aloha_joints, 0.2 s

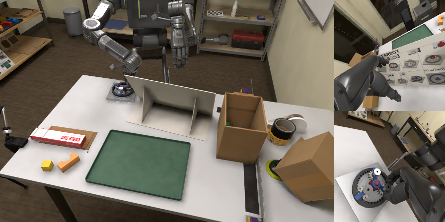R joints 84 21 -98 69 106 -107 -144, 449 -156 67, 0 0 -100, -97 -24 0, 29, tips 15 25 124, 24 69 125, 6 68 125, -10 40 66, -22 39 60. L joints 70 -1 -22 79 10 -107 23, 621 82 305, 0 0 -100, -100 0 0, 96, tips 15 12 123, 21 -106 124, 4 -106 125, -13 -107 122, -28 -104 102. Torso joints 259. Base. Camera 1589 -77 871, -73 10 -67, 11 99 2
[1.228, -0.017, -0.385, 1.385, 0.180, -1.866, 0.402, 1.00, 0.015, 0.012, 0.123, 0.021, -0.106, 0.124, 0.004, -0.106, 0.125, -0.013, -0.107, 0.122, -0.028, -0.104, 0.102, 1.465, 0.369, -1.710, 1.201, 1.853, -1.859, -2.518, 0.30, 0.015, 0.025, 0.124, 0.024, 0.069, 0.125, 0.006, 0.068, 0.125, -0.010, 0.040, 0.066, -0.022, 0.039, 0.060, 0.259, 0.000, 0.000, 0.000]

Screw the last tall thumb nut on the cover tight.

[1.228, -0.017, -0.385, 1.385, 0.179, -1.866, 0.402, 1.00, 0.015, 0.012, 0.123, 0.021, -0.106, 0.124, 0.004, -0.106, 0.125, -0.013, -0.107, 0.122, -0.028, -0.104, 0.102, 1.466, 0.369, -1.710, 1.201, 1.855, -1.857, -2.514, 0.27, 0.015, 0.027, 0.124, 0.024, 0.067, 0.125, 0.006, 0.066, 0.125, -0.009, 0.040, 0.066, -0.021, 0.039, 0.059, 0.259, 0.000, 0.000, 0.000]
